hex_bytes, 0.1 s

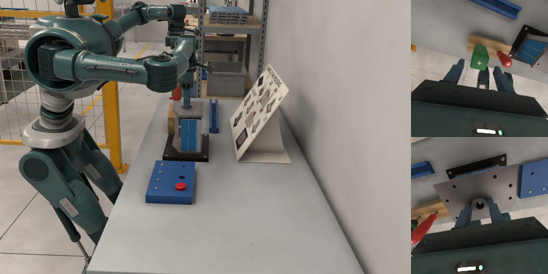R -51 415 1292, 1 100 0, -1 0 -100, 36. L -108 338 1567, 0 100 0, 7 0 -100, 66. Base. Camera 1390, 1 39 92, 100 -4 0

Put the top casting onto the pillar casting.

7FB8007E3800800800FF5800800800800800800666800800800
